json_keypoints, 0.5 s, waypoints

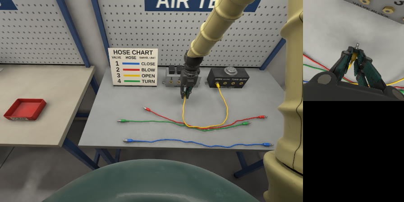R 680 -181 923, -8 0 -100, 2 -100 -1, 15. Base. Camera 126 2 1523, 64 1 -77, 2 -100 0
{"arm": {"points": [689.3, -181.7, 1042.8, 679.1, -163.9, 923.3, 680.0, -198.6, 923.1]}, "base": [0.0, 0.0, 0.000]}

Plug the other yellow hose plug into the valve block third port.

{"arm": {"points": [751.7, -216.3, 1029.5, 741.9, -202.0, 910.0, 741.9, -228.9, 909.8]}}
